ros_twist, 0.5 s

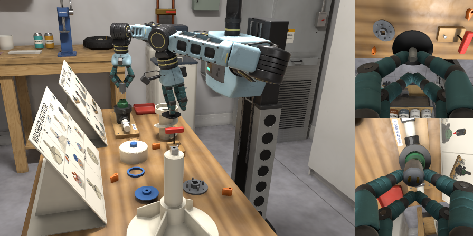R 490 -127 194, 0 1 -100, 99 -17 0, 21, tips 18 -18 130, 19 18 130, -19 7 130, -19 -3 130. L 372 319 230, -21 0 -98, 0 -100 0, 7, tips 19 10 131, 19 -13 131, -19 -7 130, -19 4 130. Base. Camera 636 1230 568, -26 -89 -37, -96 27 2

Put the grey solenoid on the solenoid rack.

right_twist: {linear: {x: -0.020, y: 0.075, z: -0.015}, angular: {x: -0.01, y: 0.00, z: -0.73}}
right_gripper: {position: 0.006}
right_thumb: {thumb_x: 0.000, thumb_y: 0.000, thumb_z: 0.000}
right_index: {index_x: 0.000, index_y: 0.000, index_z: 0.000}
right_middle: {middle_x: 0.000, middle_y: 0.000, middle_z: 0.000}
right_ring: {ring_x: 0.000, ring_y: 0.000, ring_z: 0.000}
left_twist: {linear: {x: 0.000, y: 0.001, z: 0.000}, angular: {x: 0.00, y: 0.00, z: 0.00}}
left_gripper: {position: 0.000}
left_thumb: {thumb_x: 0.000, thumb_y: 0.000, thumb_z: 0.000}
left_index: {index_x: 0.000, index_y: 0.000, index_z: 0.000}
left_middle: {middle_x: 0.000, middle_y: 0.000, middle_z: 0.000}
left_ring: {ring_x: 0.000, ring_y: 0.000, ring_z: 0.000}
cmd_vel: {linear: {x: 0.000, y: 0.000}, angular: {z: 0.000}}
